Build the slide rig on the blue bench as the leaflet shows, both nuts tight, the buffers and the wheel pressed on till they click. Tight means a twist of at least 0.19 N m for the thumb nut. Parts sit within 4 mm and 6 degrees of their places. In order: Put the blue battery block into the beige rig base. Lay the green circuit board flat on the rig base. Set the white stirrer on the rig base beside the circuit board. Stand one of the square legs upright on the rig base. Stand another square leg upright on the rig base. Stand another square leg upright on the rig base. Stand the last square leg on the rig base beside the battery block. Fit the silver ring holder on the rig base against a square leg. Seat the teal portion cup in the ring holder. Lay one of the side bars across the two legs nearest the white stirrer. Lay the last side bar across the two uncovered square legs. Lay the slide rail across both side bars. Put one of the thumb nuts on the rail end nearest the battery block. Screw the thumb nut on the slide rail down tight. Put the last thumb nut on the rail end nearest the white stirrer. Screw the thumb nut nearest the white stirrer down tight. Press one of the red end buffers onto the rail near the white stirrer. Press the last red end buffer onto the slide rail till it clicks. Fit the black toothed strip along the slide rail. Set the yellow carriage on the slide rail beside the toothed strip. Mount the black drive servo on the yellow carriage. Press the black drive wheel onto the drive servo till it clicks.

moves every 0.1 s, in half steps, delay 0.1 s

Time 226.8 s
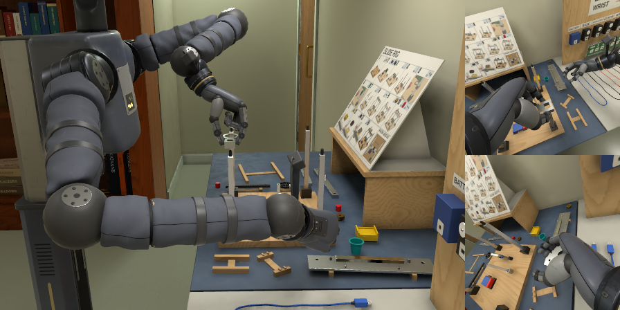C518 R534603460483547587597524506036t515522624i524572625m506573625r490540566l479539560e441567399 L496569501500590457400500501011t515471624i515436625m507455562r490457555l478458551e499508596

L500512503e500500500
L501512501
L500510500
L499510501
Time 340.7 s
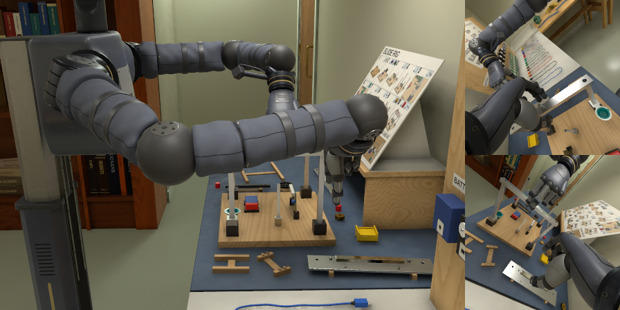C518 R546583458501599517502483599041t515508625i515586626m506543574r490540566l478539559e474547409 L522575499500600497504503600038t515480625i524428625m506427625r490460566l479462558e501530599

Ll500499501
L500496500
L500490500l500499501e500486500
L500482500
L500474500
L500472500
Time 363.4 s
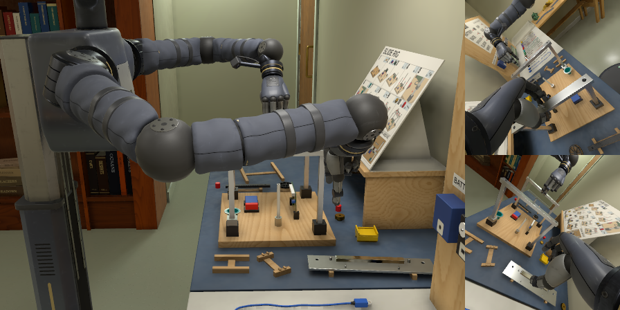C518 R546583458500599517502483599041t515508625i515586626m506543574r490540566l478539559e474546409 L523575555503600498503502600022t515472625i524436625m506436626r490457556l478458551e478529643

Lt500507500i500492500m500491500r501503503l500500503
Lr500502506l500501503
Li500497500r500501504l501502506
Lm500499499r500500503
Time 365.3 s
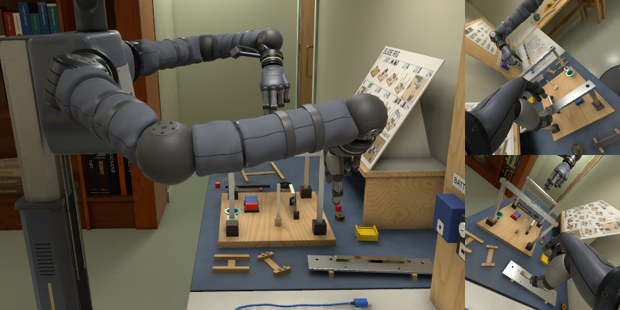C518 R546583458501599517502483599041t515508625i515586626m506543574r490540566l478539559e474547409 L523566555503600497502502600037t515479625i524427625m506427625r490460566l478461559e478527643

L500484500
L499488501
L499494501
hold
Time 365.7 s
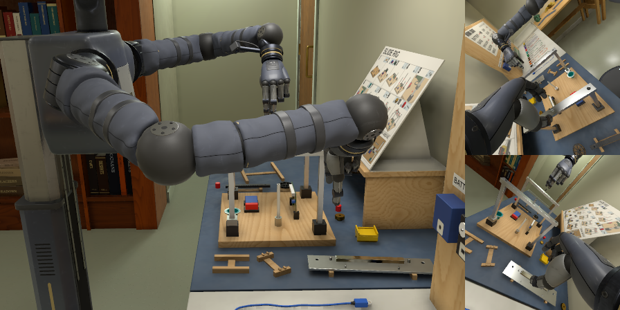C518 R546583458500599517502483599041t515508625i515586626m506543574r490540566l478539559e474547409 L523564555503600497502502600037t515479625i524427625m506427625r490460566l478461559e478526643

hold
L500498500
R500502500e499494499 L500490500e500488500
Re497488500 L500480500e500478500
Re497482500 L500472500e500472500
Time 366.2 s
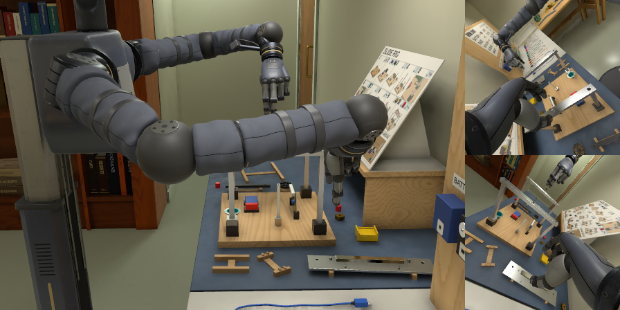C518 R547583458500599517502483599041t515508625i515586626m506543574r490540566l478539559e474546409 L523561555503600497502502600037t515479625i524427625m506427625r490460566l478461559e478524643

Re499480501 L500468500e500468500
Re497480503 L500468500e500466500
R500500500e497478503 L500468500e499466501
Re497480503 L497472500e499470501
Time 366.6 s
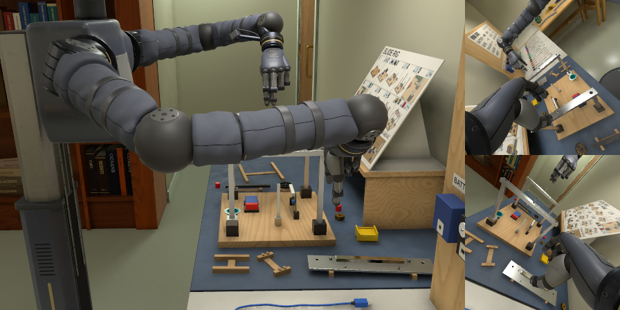C518 R547583458501599517502483599041t515508625i515586626m506543574r490540566l478539559e473541409 L523554555503600497502503600037t515479625i524427625m506427625r490460566l478461559e478516643

R499500501e499486501 L499478501e499478501
Re499492501 L500486500e500488500
Le500496500
hold
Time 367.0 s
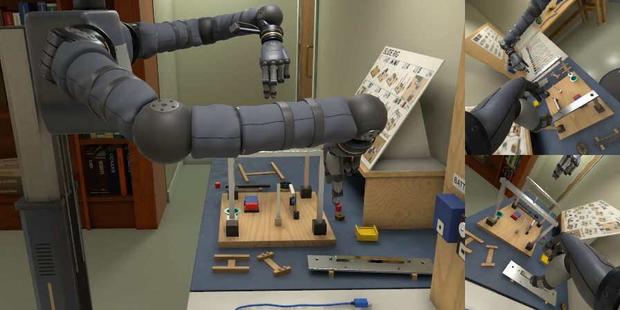C518 R546583459501599517502483599041t515508625i515586626m506543574r490540566l478539559e473539410 L523551555503600497502502600037t515479625i524427625m506427625r490460566l478461559e478513643

hold
hold
hold
R499498499
R496498499 B502500500
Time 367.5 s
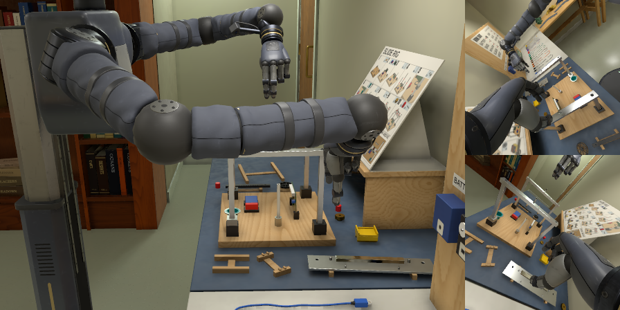C518 R546583458501599517502483599041t515508625i515586626m506543574r490540566l478539559e473540410 L523551555503600497502502600037t515479625i524427625m506427625r490460566l478461559e478513643

R492500500 B504500500
R490502502 B505500500
R486500500 B507500500
R482498499 B509500500
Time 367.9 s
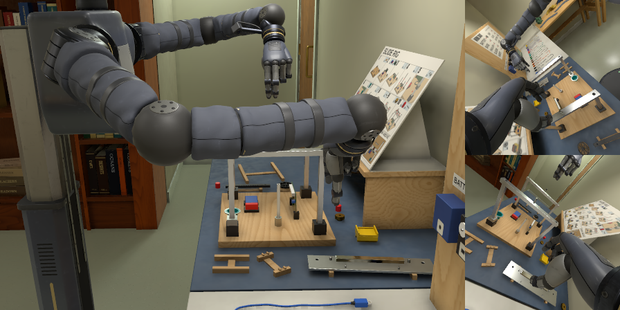C518 R546583458501599517502483599041t515508625i515586626m506543574r490540566l478539559e473540408 L525551555503600497502502600037t515479625i524427625m506427625r490460566l478461559e480513643

R479500499 B511500500
R477502500 B512500500
R475500500 B514500500
R472500500 B515500500
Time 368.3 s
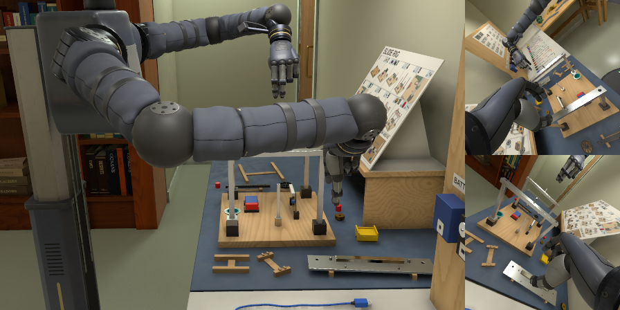C518 R546582459501599517502483599041t515508625i515586626m506543574r490540566l478539559e474539405 L530551555503600497502502600037t515479625i524427625m506427625r490460566l478461559e485513643

R470500499 B515500500
R469500500 B515500500
R467498499 B516500500
R467500499 B516500500
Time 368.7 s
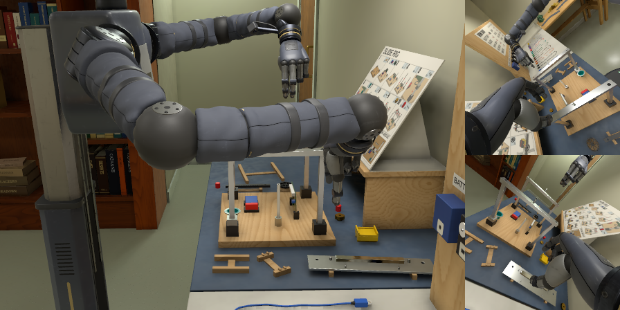C518 R546582458501599517502483599041t515508625i515586626m506543574r490540566l478539559e475539401 L537551555503600497502502600037t515479625i524427625m506427625r490460566l478461559e492513643

R469500500e474488483 B516500500
R472500500e476486485 B515500500
R472498500 B514500500
R472500500 B513500500
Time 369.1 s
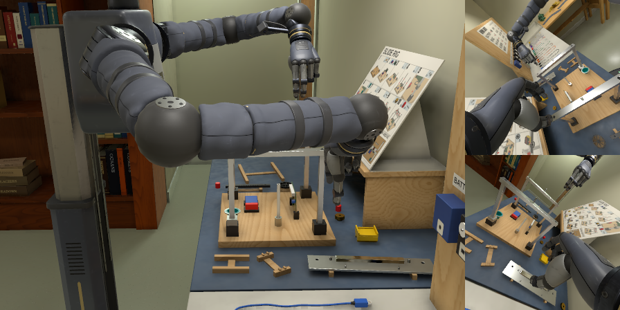C518 R547583459501599517502483599041t515508625i515586626m506543574r490540566l478539559e476536398 L544551555503600497502502600037t515479625i524427625m506427625r490460566l478461559e499513643

R473500499 B513500500
R477500500 B511500500
R483500500 B509500500
R484500502 B508500500
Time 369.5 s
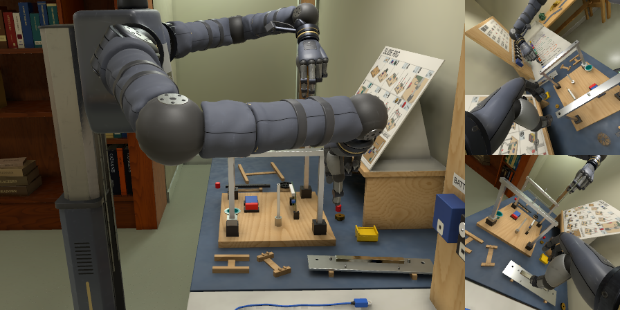C518 R547583459501599517502483599041t515508625i515586626m506543574r490540566l478539559e477535396 L549551555503600497502502600037t515479625i524427625m506427625r490460566l478461559e504513643

R486498500 B506500500
R492498500 B504500500
hold
R499500499
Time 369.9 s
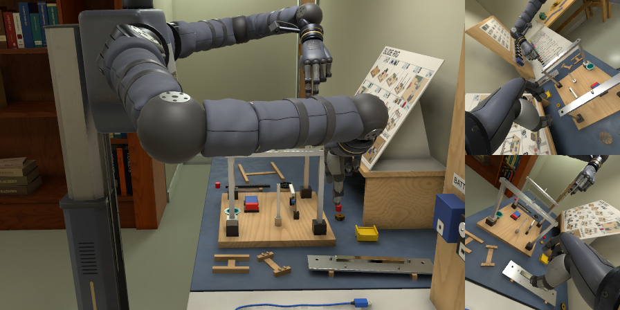C518 R547582459500599517502483599041t515508625i515586626m506543574r490540566l478539559e478534395 L551551555503600497502502600037t515479625i524427625m506427625r490460566l478461559e506513643

hold
hold
hold
hold
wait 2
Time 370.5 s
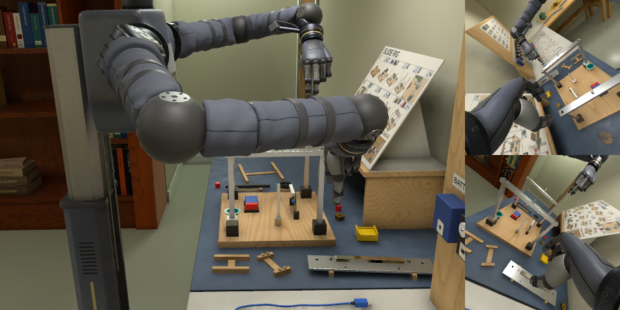C518 R547583458500599517502483599041t515508625i515586626m506543574r490540566l478539559e478534395 L551551555503600497502502600037t515479625i524427625m506427625r490460566l478461559e506513643

Re500492500 Le500494500
R500502500e501486501 L500502500e499488501
R500502500e500484503 Le499486501
Re500482503 Le499486501
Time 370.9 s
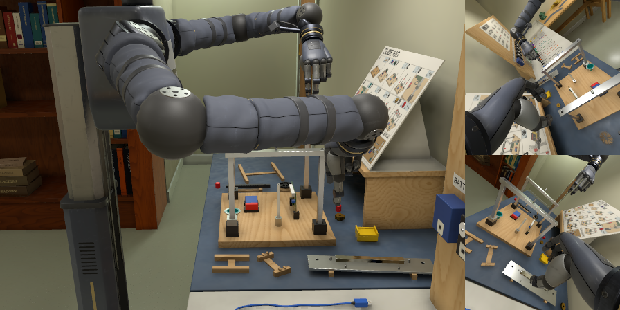C518 R547583458500599517502483599041t515508625i515586626m506543574r490540566l478539559e478532396 L551551555503600497502502600037t515479625i524427625m506427625r490460566l478461559e505511643

Re501480501 Le500482503
Re503480503 Le499484501
Re501478504 Le499482501
Re501474504 Le499476501
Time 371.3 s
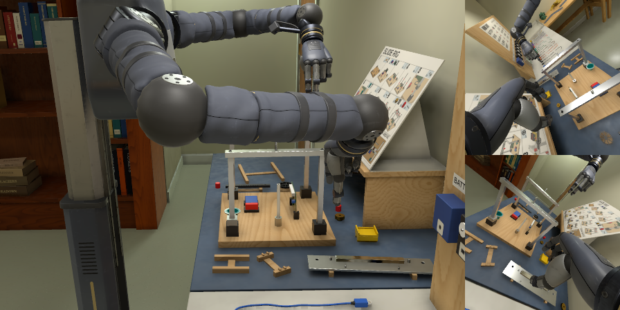C518 R547583458500599517502483599041t515508625i515586626m506543574r490540566l478539559e478527396 L551551555503600497502502600037t515479625i524427625m506427625r490460566l478461559e505507643

Re503474506 Le499476501
Re503474506 Le499478501
Re503472506 Le500476500
Re504474507 Le500476500
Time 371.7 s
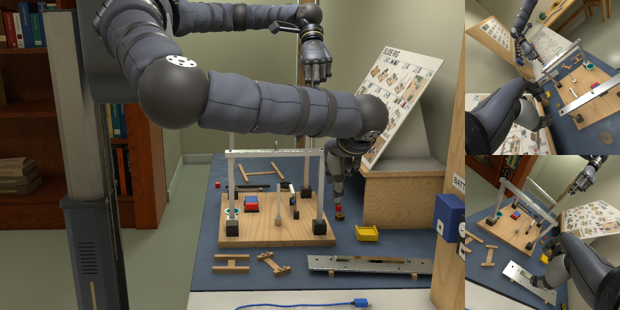C518 R547583458500599517502483599041t515508625i515586626m506543574r490540566l478539559e479522397 L551551555503600498502502600037t515479625i524427625m506427625r490460566l478461559e505502643

Re504474507 Le500474500
Re504474507 Le500474500
Re504476507 Le499476499
Re504476507 Le500478497
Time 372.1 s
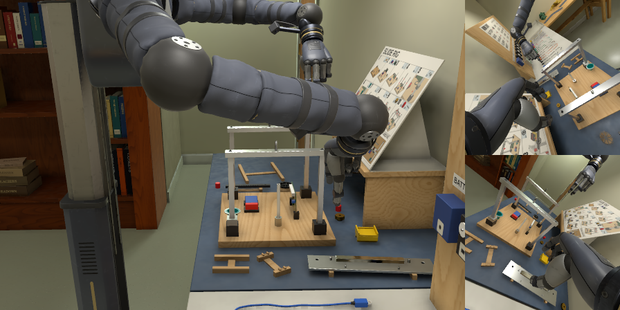C518 R547583458500599517502483599041t515508625i515586626m506543574r490540566l478539559e480516399 L551551555503600497502502600037t515479625i524427625m506427625r490460566l478461559e505497643

Re504476507 Le500478497
Re504480507 Le500480497
R500498500e503484506 L499498501e499482499
Re503488506 Le499486499
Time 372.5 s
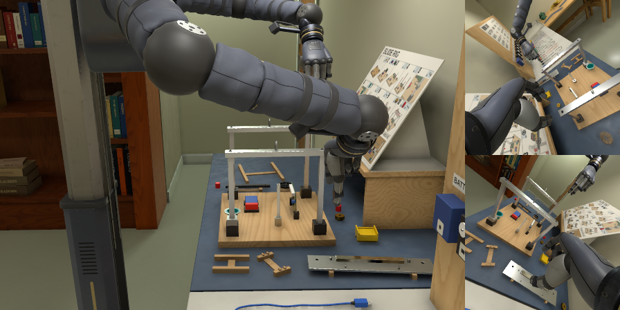C518 R547583458500599517502483599041t515508625i515586626m506543574r490540566l478539559e481512401 L551551555503600498502502600037t515479625i524427625m506427625r490460566l478461559e505492643

L500498500
Re500494503 Le501494499
R500498500
hold
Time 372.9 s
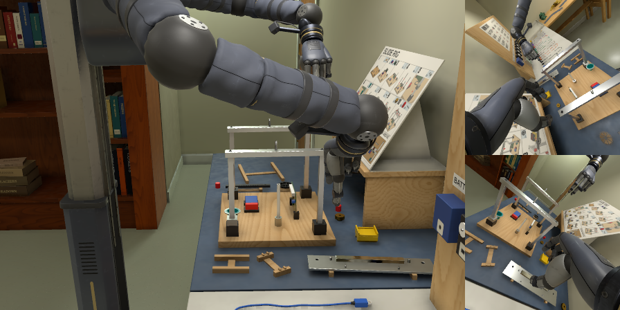C518 R547583458500599517502483599041t515508625i515586626m506543574r490540566l478539559e481510401 L551551555503600497502502600037t515479625i524427625m506427625r490460566l478461559e505491642

hold
hold
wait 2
L499500499501498501500
L496502496503494506500
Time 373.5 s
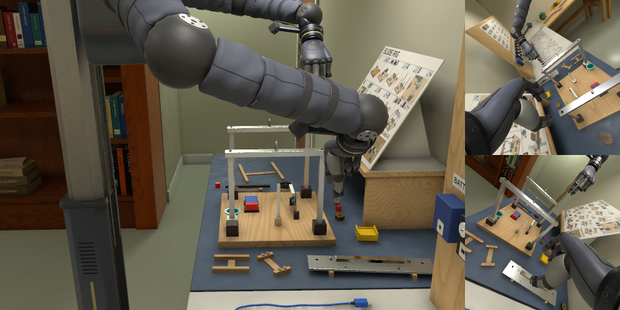C518 R547583458500599517502483599041t515508625i515586626m506543574r490540566l478539559e481510401 L551551555503600498501502600037t515479625i524427625m506427625r490460566l478461559e505491642

L494504494504492510500
L493506493506490511500
L491508492507486513500
L490508490509482514500
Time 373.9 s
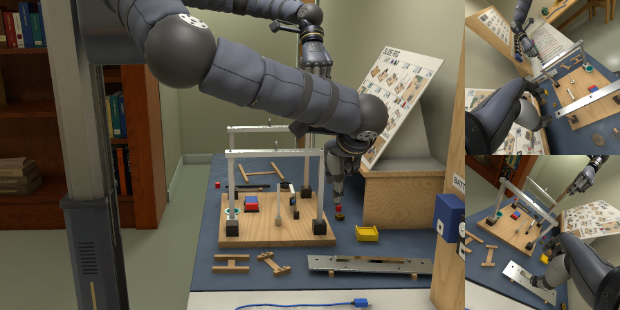C518 R547583458500599517502483599041t515508625i515586626m506543574r490540566l478539559e481510401 L549553554494600502493498600037t515479625i524427625m506427625r490460566l478461559e507490640

L490508490512480517500e513502487
L487510487513478518500e514506483
L487512487514474520500e515502481
L488510486516470518500e517498480
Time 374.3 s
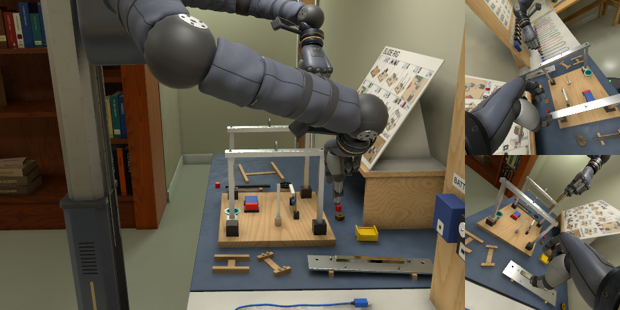C518 R547582458501599517502483599041t515508625i515586626m506543574r490540566l478539559e481510401 L546555552480597509477486596037t515479625i524427625m506427625r490460566l478461559e510490637

L488512483517468517500
L490512482519464518500
L491512483519460518500
L493514482519458515500
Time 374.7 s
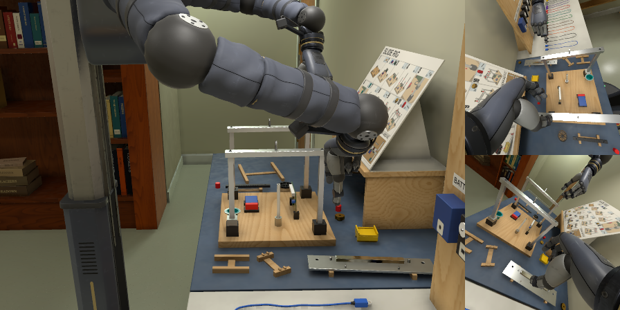C518 R547583458500599517502483599041t515508625i515586626m506543574r490540566l478539559e481510401 L543557548463592514455469584037t515479625i524427625m506427625r490460566l478461559e515490632

L494514480520456511500e519500471
L495512479521454510500e518502470
L497512477520450508500e519498469
L501514479518448504500
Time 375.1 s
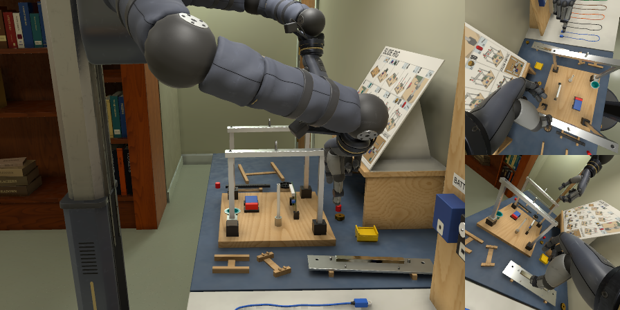C518 R547582458501599517502483599041t515508625i515586626m506543574r490540566l478539559e481510401 L542560544451586512433454558037t515479625i524427625m506427625r490460566l478461559e519489625

L504514479518448501500
L507510479517448500500
L508510477515446496500
L511510477513446493500e516490466
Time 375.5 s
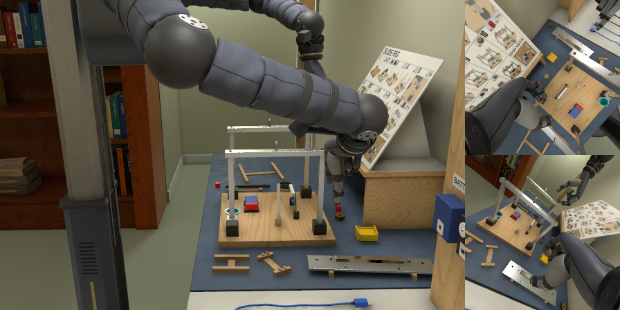C518 R547583458501599517502483599041t515508625i515586626m506543574r490540566l478539559e481510401 L543563539448586503417449521037t515479625i524427625m506427625r490460566l478461559e523489618

L514508480510448490500e515488464
L517506480508448486500e514492466
L517506480507450484500e512496467
L518504481504452484500e511496469
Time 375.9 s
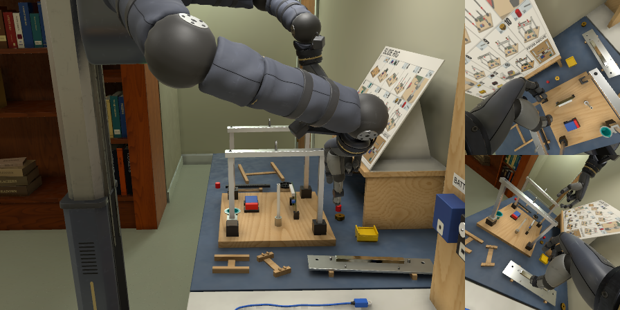C518 R547583458500599517502483599041t515508625i515586626m506543574r490540566l478539559e481511401 L547565534458590490411457484037t515479625i524427625m506427625r490460566l478461559e526487610

L520500483501454482500e509492470
L520500483500458483500e509494470
L518498484498460482500e508494472
L517496486497464480500e507496473
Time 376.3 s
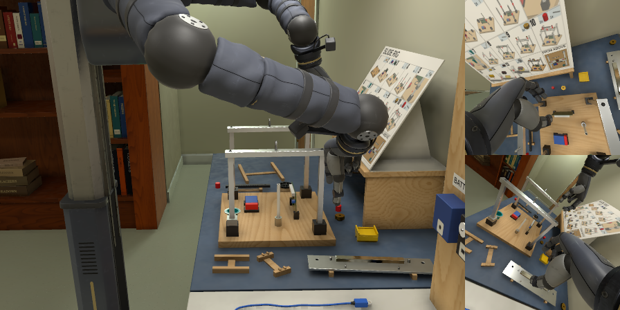C518 R547583458500599517502483599041t515508625i515586626m506543574r490540566l478539559e481510401 L552565529475595479416468456038t515479625i524427625m506427625r490460566l478461559e528486604

L515494487495468482500e505496477
L513496487496470485500e505496477
L514494488494474486500e504496482
L513494490494478486500e503496486
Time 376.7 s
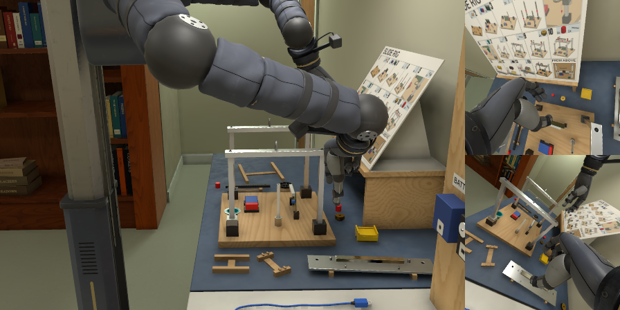C518 R547583458500599517502483599041t515508625i515586626m506543574r490540566l478539559e481510401 L556564526493596472425476439038t515479625i524427625m506427625r490460566l478461559e529485599

L510496493494482489500e503498486
L506496494497486492500e503496489
L504496496497490494500
L503496497499494496500
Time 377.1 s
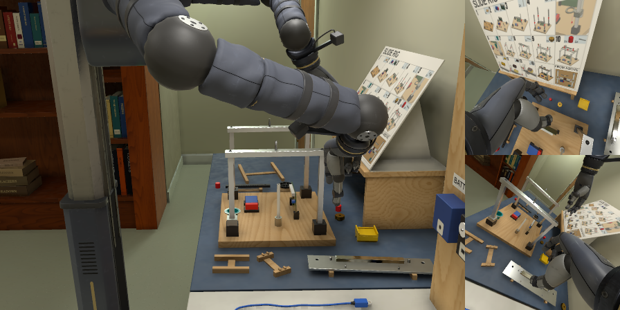C518 R547583458501599517502483599041t515508625i515586626m506543574r490540566l478539559e481511401 L558563525503595469431480431037t515479625i524427625m506427625r490460566l478461559e530484597

hold
hold
L500502500t500501500
L500512500
L499524501i500499500m500499500e497526503
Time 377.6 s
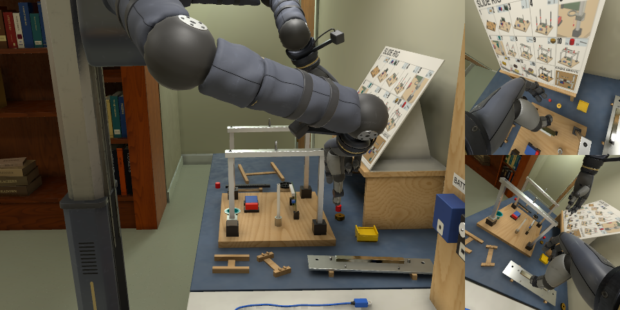C518 R547583458501599517502483599041t515508625i515586626m506543574r490540566l478539559e481511401 L558563525504595469431480430038t515479625i524427625m506427625r490460566l478461559e530485596

L499538501
L500550500t500501500e493548499
L500556500e490560502
L501556501t500501500i500499500m500499500e487560502
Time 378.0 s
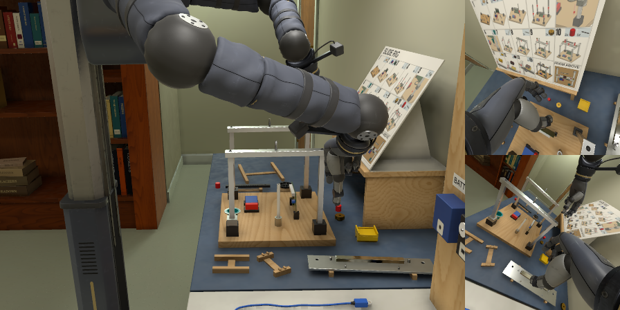C518 R547582458500599517502483599041t515508625i515586626m506543574r490540566l478539559e481510401 L558572525504595469431480430039t515480625i524426625m506426625r490460566l478461559e528496596

L503554503t500501500
L503552500t500501500i500499500
L500548500
L497540500
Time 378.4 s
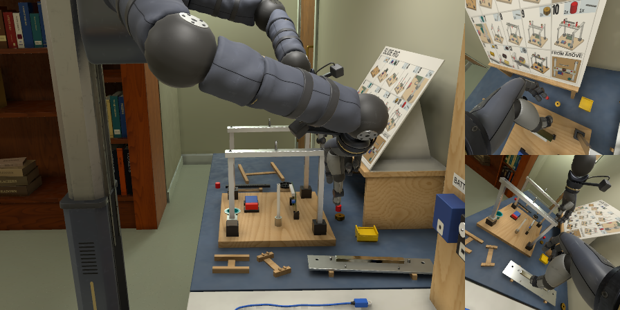C518 R547583458501599517502483599041t515508625i515586626m506543574r490540566l478539559e481510401 L559584525504595469431480430041t515481625i524425625m506425625r490460566l478461559e526504595

L499530501
L500520500
L500510500
hold
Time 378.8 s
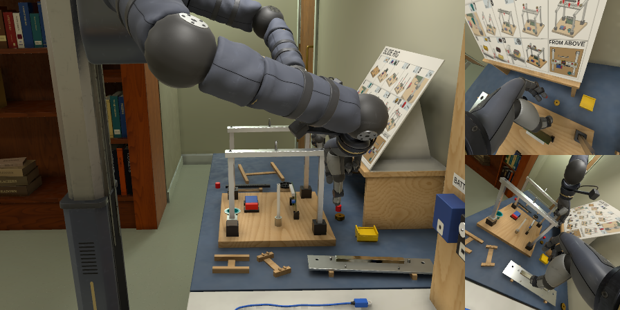C518 R547583458500599517502483599041t515508625i515586626m506543574r490540566l478539559e481510401 L558590525504595469431480430042t515481625i524425625m506425625r490460566l478461559e525508594

hold
L500508500
L499518499e494518500
L499530499e487534502
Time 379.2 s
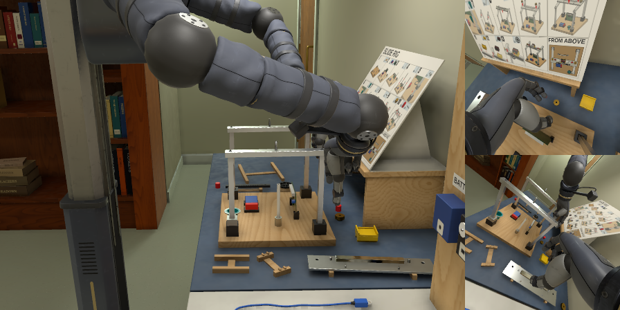C518 R547583458501599517502483599041t515508625i515586626m506543574r490540566l478539559e481510401 L558592525504595469431480430042t515481625i524425625m506425625r490460566l478461559e525509594

L499538501
L500542503
L500542500
L500542497
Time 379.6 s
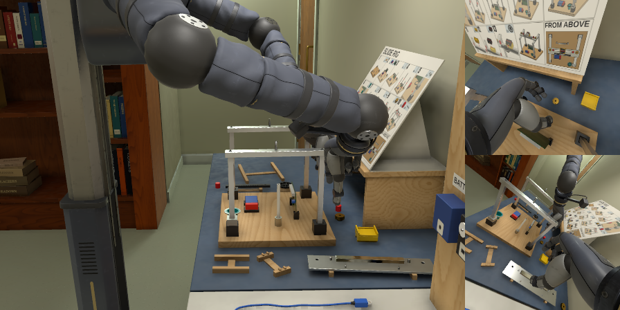C518 R547583458501599517502483599041t515508625i515586626m506543574r490540566l478539559e481510401 L558601525504595469431480430042t515481625i524425625m506425625r490460566l478461559e522516592

L500540497
L500534500500502500500
L500528503
L501520504
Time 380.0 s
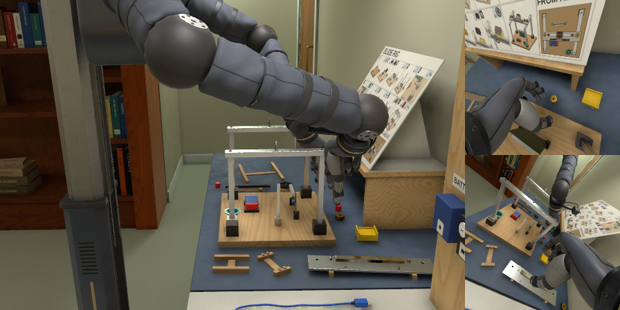C518 R547583458501599517502483599041t515508625i515586626m506543574r490540566l478539559e481510401 L559609524503595469430480431042t515481625i524425625m506425625r490460566l478461559e520520590

L500514503e499502496
Le500498497
hold
hold
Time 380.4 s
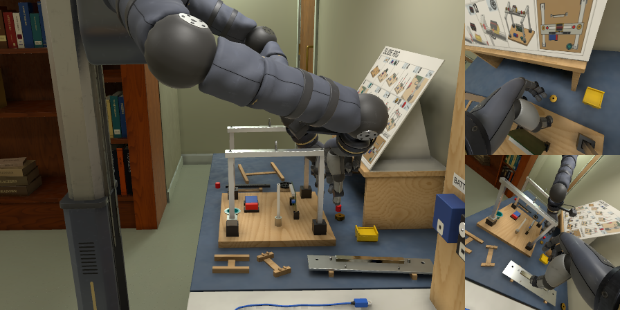C518 R547583458501599517502483599041t515508625i515586626m506543574r490540566l478539559e481510401 L559611525504595469430480431042t515481625i524425625m506425625r490460566l478461559e519521589

hold
L501506501499500501500
L504512501
L506520500
L507524498500502500500
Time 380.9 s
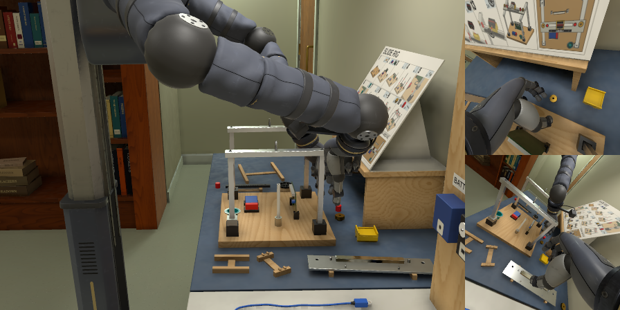C518 R547583458500599517502483599041t515508625i515586626m506543574r490540566l478539559e481510401 L559612525503595468431479431042t515481625i524425625m506425625r490460566l478461559e519522589

L506528500
L504528499500502503500i500501500m500501500
L508524500503504503500
L511518500507506501500
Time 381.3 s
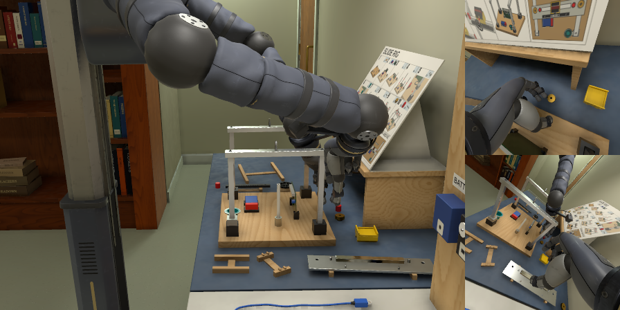C518 R547583458500599517502483599041t515508625i515586626m506543574r490540566l478539559e481510401 L560618525501595468430478432041t515481625i524425625m506425625r490460566l478461559e517525587

L511516500510508501500
L514514500513508501500t500499500
L518512498513508501500
L521512498513510501500
